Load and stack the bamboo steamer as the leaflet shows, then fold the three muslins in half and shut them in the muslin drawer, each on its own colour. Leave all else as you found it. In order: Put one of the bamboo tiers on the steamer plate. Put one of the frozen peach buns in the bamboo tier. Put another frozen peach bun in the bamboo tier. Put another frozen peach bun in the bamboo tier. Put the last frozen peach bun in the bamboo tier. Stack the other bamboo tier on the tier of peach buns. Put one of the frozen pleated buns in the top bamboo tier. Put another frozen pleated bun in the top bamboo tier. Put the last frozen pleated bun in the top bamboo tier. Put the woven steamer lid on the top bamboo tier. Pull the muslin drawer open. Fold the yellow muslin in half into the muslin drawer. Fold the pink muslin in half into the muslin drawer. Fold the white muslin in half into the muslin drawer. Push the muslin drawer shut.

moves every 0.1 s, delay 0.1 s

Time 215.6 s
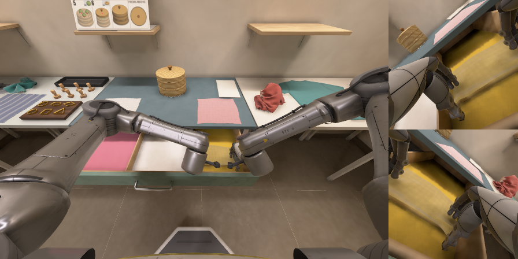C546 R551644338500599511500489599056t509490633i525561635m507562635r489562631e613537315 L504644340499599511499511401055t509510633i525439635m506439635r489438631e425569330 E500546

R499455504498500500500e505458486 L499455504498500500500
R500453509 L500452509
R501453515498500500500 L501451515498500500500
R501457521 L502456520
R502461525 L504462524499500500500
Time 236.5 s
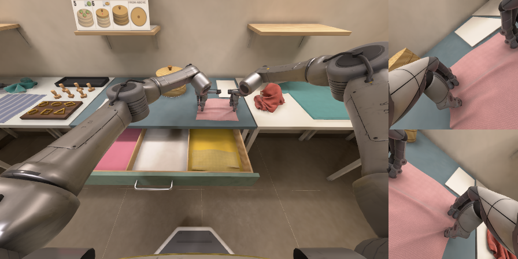C546 R562621419500600503501497600033t512513636i525561636m507562635r489562631e598531324 L514621421500600503499503400031t513485635i525439635m506439635r489438631e451556333 E500546

Rt504524499
Rt504523498
Rt505526496
Rt505529494
Rt505528493
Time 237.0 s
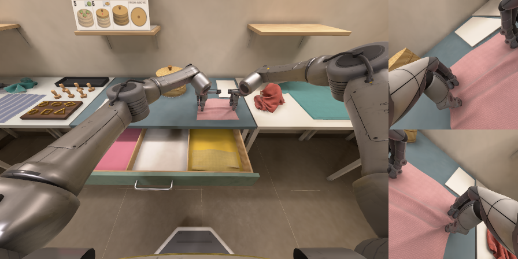C546 R562621419500600503501497600020t514525636i525561636m507562635r489562631e598531324 L514621421500600503499503400030t513485635i525439635m506439635r489438631e451557333 E500546

Rt503517496
Rt500502500
Rt500498501 Lt501491500
Rt499497501 Lt503484501
hold
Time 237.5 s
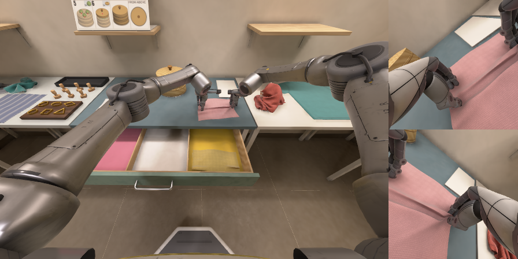C546 R562621419500600504501496600003t517542634i525561636m507562635r489562631e598531324 L514621421500600502499502400030t513485635i525439635m506439635r489438631e450556333 E500546

hold
hold
hold
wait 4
R500497498 L499499501501500500500
R500493498499500500500 L499494501
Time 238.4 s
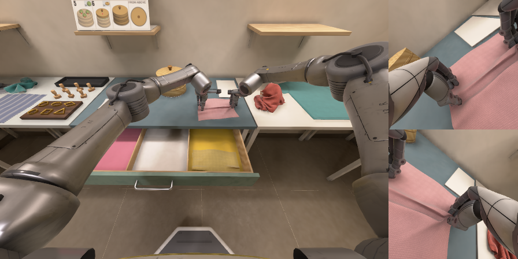C546 R562621419500600504501496600004t517542634i525562636m507562635r489562631e598531324 L514621420500600502499502400027t513482636i525439635m506439635r489438631e451556333 E500546

R500492498 L499493500
hold
L498496497500500500500
L499498498
hold
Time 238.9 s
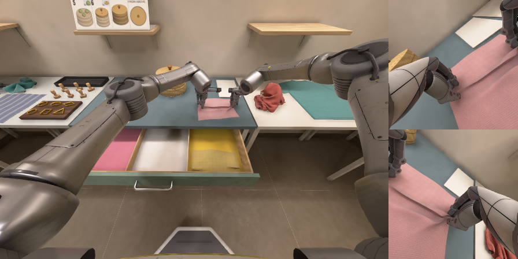C546 R562619418499600503501497600005t517540634i525562636m507562635r489562631e599529322 L514619420500600502499502400015t515470636i525439635m506439635r489438631e450555333 E500546

R499500499
hold
Rt498486500
Rt497484500
Rt497483500
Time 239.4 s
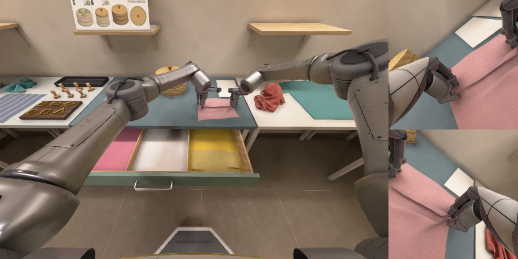C546 R562619418499600503501497600012t516533634i525562636m507562635r489562631e599530322 L514619420499600502499502400015t515470636i525439635m506439635r489438631e450555332 E500546

Rt498486500
hold
hold
hold
hold
hold
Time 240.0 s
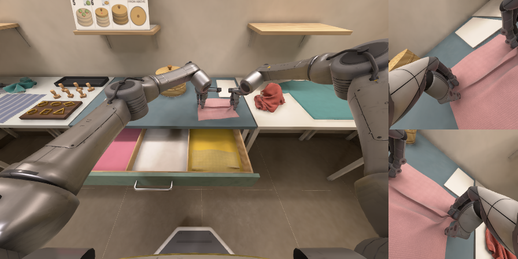C546 R562619418499600503501497600029t513516634i525562636m507562635r489562631e599530322 L514619420499600502499502400015t515470636i525439635m506439635r489438631e450555332 E500546

hold
Lt499507499
Lt497518499
Lt496527500
Lt497518501
Lt498512500
Lt498511499
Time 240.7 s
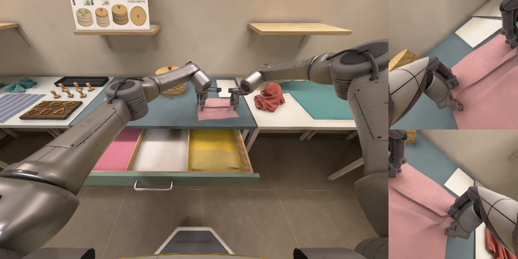C546 R562619418499600503501497600029t513516634i525562636m507562635r489562631e599530322 L514619420499600502499502400041t511496636i525439635m506439635r489438631e450555332 E500546

Lt498512498
Lt499511498
hold
hold
R499499499500502499500 L499499500
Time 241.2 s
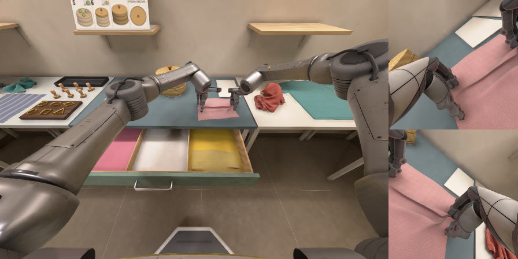C546 R562619418499600503501497600029t513516634i525562636m507562635r489562631e599530322 L514619420499600502499502400055t509510633i525439635m506439635r489438631e450555332 E500546

R498500500500504499500 L499500501
R497499502500507500500 L499501502500501500500
R497500503500511500500 L499502502
R496499503500514500500 L499503501
R496499504500515499500 L499504500
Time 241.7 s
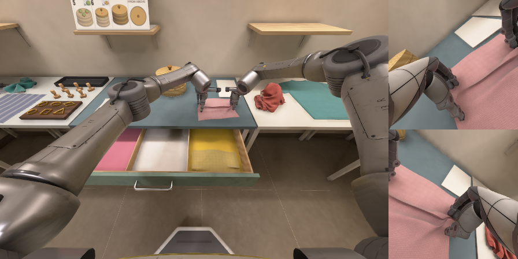C546 R561620419500600503516497599029t513516634i525562636m507562635r489562631e593528324 L514621422499600502498502400055t509510633i525439635m506439635r489438631e452556332 E500546

R496500503500514499500 L499503499
R497503502500511499500 L499502499
R499504501500507500500 L499501498
R499505501
R499503500500501500500
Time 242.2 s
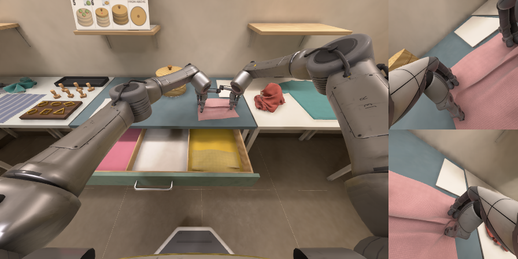C546 R561621421500600502532498595030t513515634i525562636m507562635r489562631e587529327 L514622422499600502498502400055t509510633i525439635m506439635r489438631e453556332 E500546

L499502499
Rt500502500
Rt500501500
Lt501491501
Rt500499501 Lt503482502
Lt505470503
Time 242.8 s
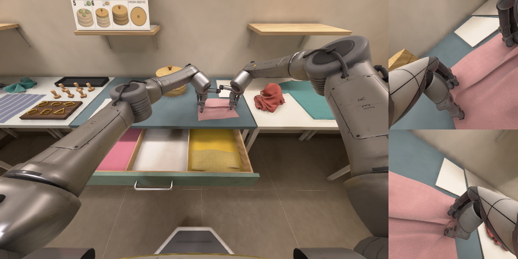C546 R561621422500600502532498595031t513515634i525562636m507562635r489562631e586530327 L514622422499600502498502400048t510503634i525439635m506439635r489438631e453557333 E500546

hold
Rt500497500 Lt504475501
Rt499495500 Lt504475500
Rt500497500 Lt504475499
Rt500497499 Lt504475498
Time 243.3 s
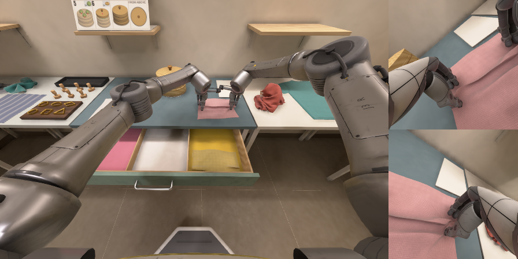C546 R561621422500600502532498595031t513515635i525562636m507562635r489562631e586530328 L514621422499600501498501400029t513483637i525439635m506438635r489438631e453557333 E500546

Rt499496499 Lt504475497
Rt500499499 Lt504475496
Rt500501500 Lt504475495
L498503500t505476494
Rt500502500 Lt504478493
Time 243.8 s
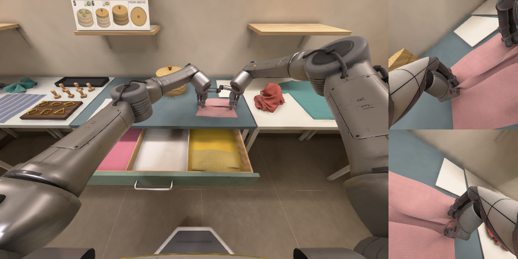C546 R561621422500600502532498595031t513514634i525561636m507562635r489562631e586530328 L514622422499600501498501400002t517457634i525439635m506439635r489438631e453557333 E500546

Rt502514500 Lt501492498
Rt502512502 Lt500500501
Rt502512502 Lt499503501
Rt502513501 Lt499504501
Rt503519499
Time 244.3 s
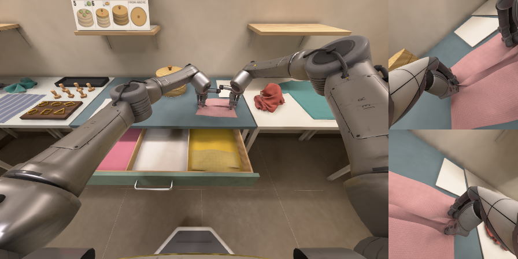C546 R561621422500600501532499595028t513517636i525561636m507562635r489562631e586530328 L514621422499600502498502400000t518454633i525438636m506438635r489438631e453557333 E500546

Rt504525497
Rt504526497
Rt505526496
Rt505525494
Rt505525493
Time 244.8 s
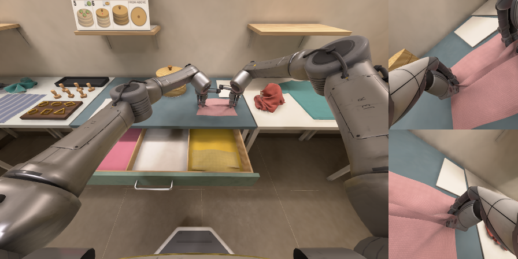C546 R560621422500600501532499595008t516537635i525561636m507562635r489562631e586530328 L515622422500600502498502400000t518455634i525438636m506438635r489438631e453557333 E500546

Rt503516495
Rt501504498
Rt500500499
Rt499495501i500495499m500499500r500499500 Li500501500m500501500r500501500
Rt499495502i500492499r500495500 Lt500498501i500505500m500505500r500505500
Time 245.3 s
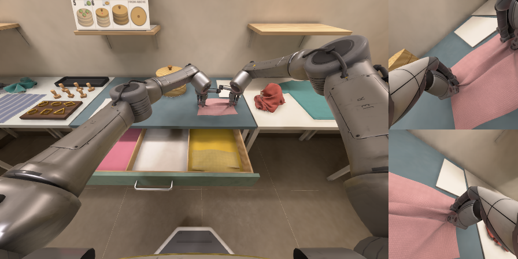C546 R560621422500600503532498595001t518546633i525563636m507563635r489562631e586529327 L515621422500600502498502400000t518455634i525439635m506439635r489438631e453557332 E500546

Rt499496501
Rt500504499i499494498m500498499r500495500 Lt500497501i500506500m500505500r500505500
Rt502517494i497488495m500494498r500497500 Lt501495500i499508499m500501499r500505500
Rt503527488i496483492m499491496 Li499508498r500505500
Rt503528486i496481491m499491496 Lt502487495i497510496m500506497r500504500
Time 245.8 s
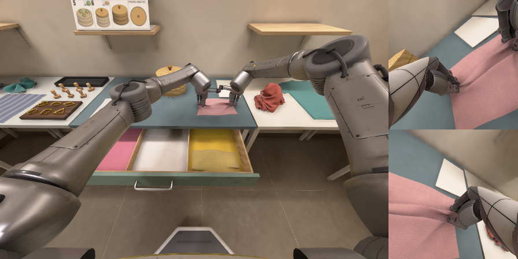C546 R560621422500600503532497595000t518545634i525560636m507562635r489556631e586529327 L514621422499600502498502400000t518454636i526441637m507440636r489446631e453556332 E500546

Rt503527487 Lt503475489i495516493m499510496
Rt503527487 Lt504465483i494521491m499513495
R500501498t503527487 L498501498t504465483i495520491
R500498497500498499500t503527487 L498498498t504465483
R500494497500496499500t503527487 L498494498t504466484
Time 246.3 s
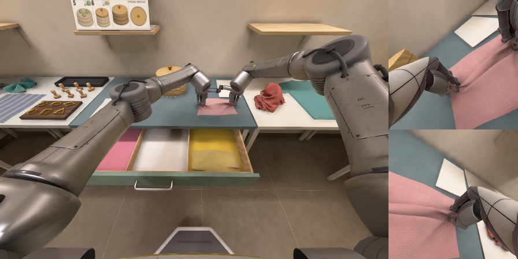C546 R560621422500600503532497595000t518546633i525560636m506562635r489555631e586529327 L514621422499600502498502400000t518453635i528443637m506443636r489448631e453556332 E500546

R500490497500495500500t503527487 L499490497t504467484
R499486497500495500500t503527487 L499487497t504467484
R499485497500495500500t503526487 L500486497t504467484
R499485497500495500500t503526487 L499486498t504467484
R499486497500495500500t503526487 L499487498t504467484
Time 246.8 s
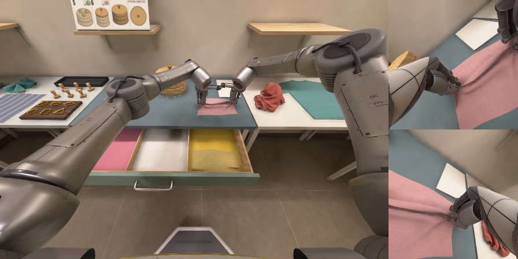C546 R561615421501600503523497597000t518546633i525561636m506561635r489555631e590526325 L514616422499600502498502400000t518452635i528443637m506443636r489448631e451553333 E500546

R499487497500494500500t503526487 L498487498t504468484e499500499
R500487498500494500500t503526487 L498486497500499499500t504468484
R500486498500495500500t503526487 L498486497t504468484
R499486499500495500500t503526487 L499486498t504467484
R499487498500496500500t503526487 L500488498t504467484
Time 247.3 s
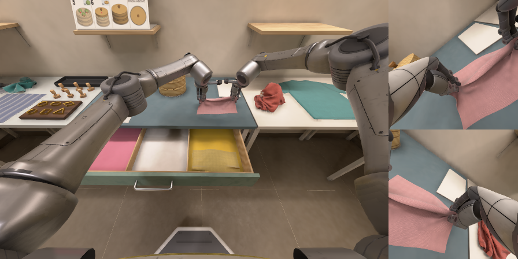C546 R561609420501600503513497599000t518547633i525561636m506560635r489555631e594523323 L514609421500600502499502400000t518452635i528443637m506443636r489448631e449550333 E500546

R500491498500497500500t503526487 L500490498t504468484
R499494498500498500500t503526487 L499493498t504468484
R499497498t503526487 Lt504468484
R499498498t503526487 Lt504468484
Rt503526487 Lt504468484
Rt503526487 Lt504468484
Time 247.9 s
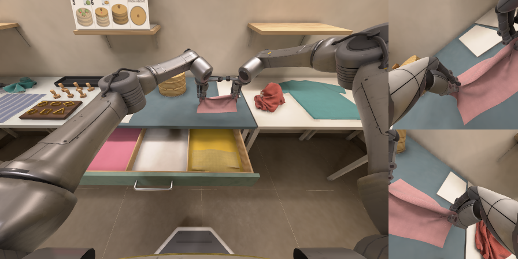C546 R561606420501600503510497599000t518547633i525561636m506560635r489555631e596522322 L514606421500600502499502400000t518452635i528443637m506443636r489448631e449549333 E500546

Rt503526487 Lt504468484
Rt503526487 Lt504468484
Rt503526487 Lt504468484
Rt503526487 Lt504468484
Rt503526487 Lt504468484
Rt503526487 Lt504468484
Rt503526487 Lt504468484
Rt503526487 Lt504468484
Rt503526487 L498498498t504468484
R499496498500499500500t503526487 L498496498t504468484
R499494497500498500500t503526487 L498494498t504468484
R499489497500498500500t503526487 L499490497t504468484
R499485496500497500500t503526487 L499486496t504468484
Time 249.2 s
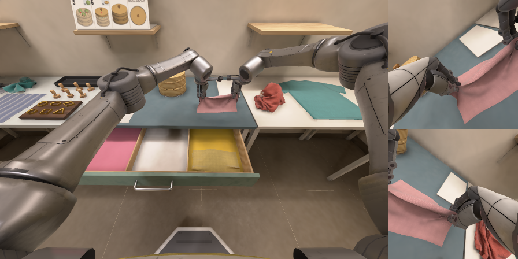C546 R561604420500600502508498600000t518547633i525561636m506560635r489555631e597522321 L514605421500600502499502400000t518452635i528443637m506443636r489448631e448548333 E500546

R498482495500496500500t503526487 L498483495500501500500t504468484
R498482493500496500500t503526487 L498482493t504468484
R497484492500497500500t503526487e503493496 L497483493t504468484
R495486491500497500500t503526487 L497485492t504468484
R494487490t503526487 L496487491t504468484
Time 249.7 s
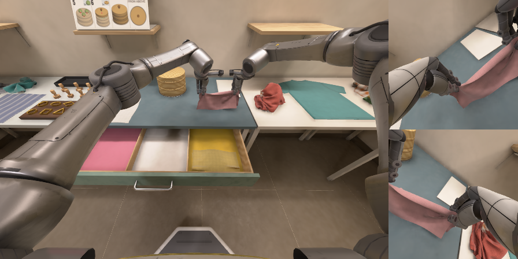C546 R560597417500600503502497600000t518547633i525561636m506560634r489555631e599517318 L513597418500600502498502400000t518452635i528443637m506443636r489448631e445544333 E500546

R493487489500499500500t503526487 L496488489t504468484
R493488487t503526487 L494488487500499500500t504468484
R491488485500499500500t503526487 L492489485t504468484
R491489483t503526487 L489490485t504468484
R491490483t503526487 L489491485t504468484
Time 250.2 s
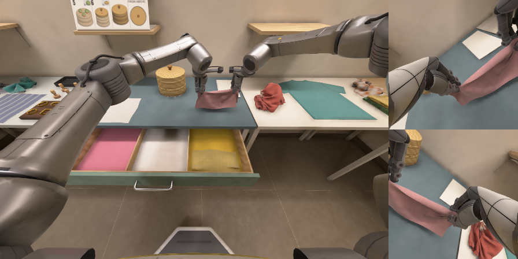C546 R556591411500600503501497600000t518547633i525561636m506560634r489555631e601511315 L510592412500600502499502400000t518452635i528443636m506443636r489449631e437540333 E500546

R491492484t503526487 L489492485t504468484
R491494487t503526487 L491494487500499500500t504468484
R492496490t503526487 L494496490t504468484
R495498493500499500500t503526487 L496498493t504468484
R497499496t503526487 Lt504468484
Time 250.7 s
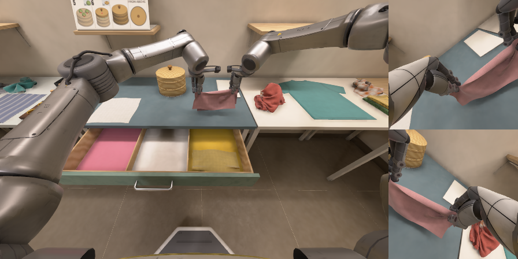C546 R553589405500600503500497600000t518547633i525561636m506560634r489555631e602507313 L507590407500600503499503400000t518452635i528443636m506443636r489449631e431538332 E500546

Rt503526487 L499499498t504468484
Rt503526487 Lt504468484
Rt503526487 Lt504468484
Rt503526487 Lt504468484
Rt503526487 Lt504468484
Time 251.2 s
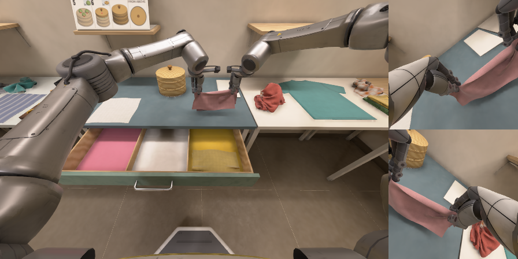C546 R552589405500600503500497600000t518547633i525561636m506560634r489555631e602507313 L507590407500600502499502400000t518452635i528443636m506443636r489449631e431538332 E500546

Rt503526487 Lt504468484
Rt503526487 Lt504468484
Rt503526487 Lt504468484
Rt503526487 Lt504468484
Rt503526487 Lt504468484 B500503500
Rt503526487 Lt504468484 B500511500
Rt503526487 Lt504468484 B500522500
Rt503526487 Lt504468484 B500533499
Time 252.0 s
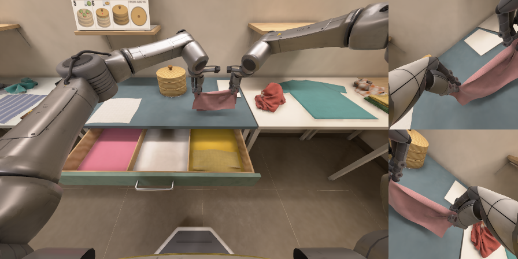C546 R552589405500600503500497600000t518547633i525561636m506560634r489555631e601507313 L506590407500600502499502400000t518452635i528443636m506443636r489449631e431538332 E500546

Rt503526487 Lt504468484 B500543499
Rt503526487 Lt504468484 B500552499
Rt503526487 Lt504468484 B500559500
Rt503526487 Lt504468484 B501565499
Rt503526487 Lt504468484 B501569499
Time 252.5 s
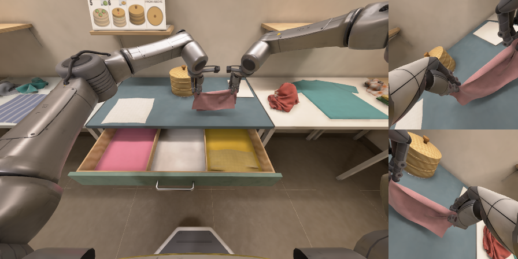C546 R552589405500600503500497600000t518547633i525561636m506560634r489555631e604507313 L506590407500600502499502400000t518452635i528443636m506443636r489449631e433538332 E500546

Rt503526487 Lt504468484 B500571499
Rt503526487 Lt504468484 B500572500
R500498498t503526487 Lt504468484 B500570499
Rt503526487 Lt504468484 B500566499
Rt503526487 Lt504468484 B500560499
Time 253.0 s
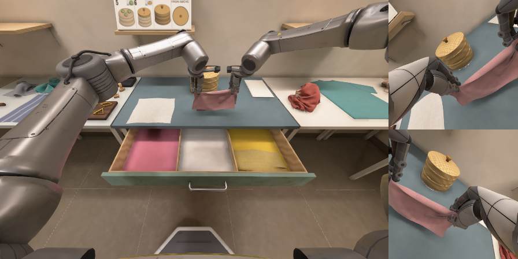C546 R553589405500600503500497600000t518547633i525561636m506560634r489555631e606507313 L507590407500600502499502400000t518452635i528443636m506443636r489449631e435538332 E500546

Rt503526487 Lt504468484 B500554500
Rt503526487 Lt504468484 B500545500
Rt503526487 Lt504468484 B500535500
Rt503526487 Lt504468484 B500524500
Rt503526487 Lt504468484 B500513500
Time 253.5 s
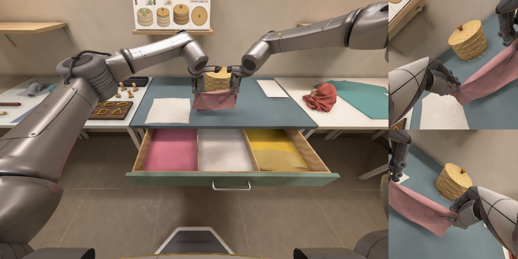C546 R553589405500600503500497600000t518547633i525561636m506560634r489555631e603507313 L507590407500600502499502400000t518452635i528443636m506443636r489449631e432538332 E500546

Rt503526487 Lt504468484
Rt503526487 Lt504468484
Rt503526487 Lt504468484
Rt503526487 Lt504468484
Rt503526487 Lt504468484
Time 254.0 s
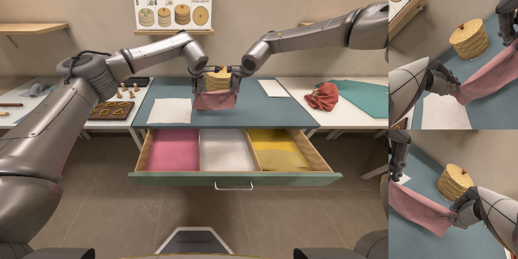C546 R552589405500600503500497600000t518547633i525561636m506560634r489555631e601507313 L507590407500600502499502400000t518452635i528443636m506443636r489449631e431538332 E500546

Rt503526487 Lt504468484
Rt503526487 Lt504468484
Rt503526487 Lt504468484
Rt503526487 Lt504468484
Rt503526487 Lt504468484
Rt503526487 L498499498t504468484
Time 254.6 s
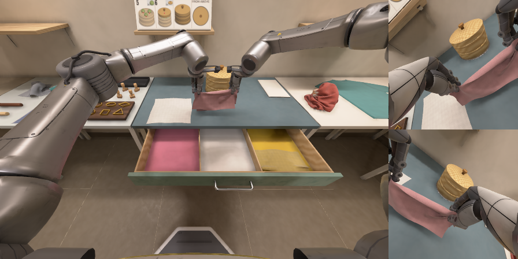C546 R552589405500600503500497600000t518547633i525561636m506560634r489555631e602507313 L507590407500600502499502400000t518452635i528443636m506443636r489449631e431538332 E500546

R497498496t503526487 L497498496t504468484
R494497492t503526487 L494497492t504468484
R490495486501500500500t503526487 L490495486501500500500t504468484
R487493480t503526487 L486493480t504468484
R482493475501500500500t503526487 L481490476t504468484
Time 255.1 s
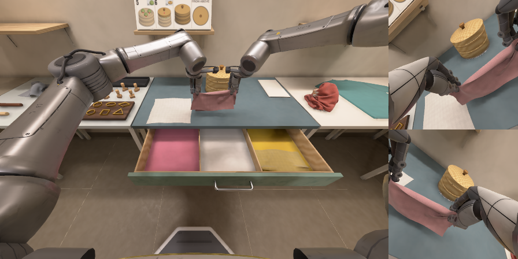C546 R550588401500600504500496600000t518547633i525561636m506560634r489555631e601505312 L504589403500600503499503400000t518452635i528443636m506443636r489449631e427537331 E500546

R479495472501500500500t503526487 L478488473501499500500t504468484
R476496472t503526487 L477490473t504468484
R475496473501499500500t503526487 L477494475t504467484
R475497476t503526487 L476498476500500501500t504467484
R475499478501500500500t503526487e483489502 L476499475501500501500t504468484
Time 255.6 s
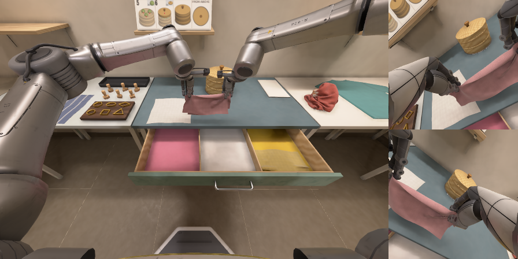C546 R539586389499600506499494600000t518547633i525561636m506560634r489555631e599498309 L493585391500600505500505400000t518452635i528443636m506443636r489449631e413533328 E500546

R474500478502500500500t503526487 L475500475502500500500t504468484
R472500477503500499500t503526487 L475501476502500500500t504467484
R471502476t503526487 L473502477502500500500t504467484
R471503476502500500500t503526487 L472503478t504467484
R472504478502500500500t503526487 L471504480501500500500t504467484
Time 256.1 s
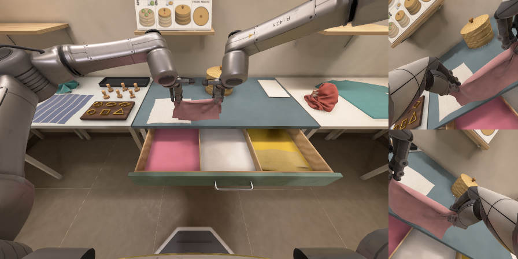C546 R524587377500599510499490599000t518547633i525561636m506560634r489555631e588491310 L479586379500599510500510401000t518452635i528443636m506443636r489449631e395532320 E500546

R473504481502500500500t503526487 L472504482502500500500t504467484
R472504483502500500500t503526487 L473503483502500501500t504467484
R473506484503500500500t503526487 L474504484502500501500t504467484
R475508486504500500500t503526487 L475506486503500500500t504467484
R476511487504500500500t503526487e470504509 L475508489504500500500t504467484
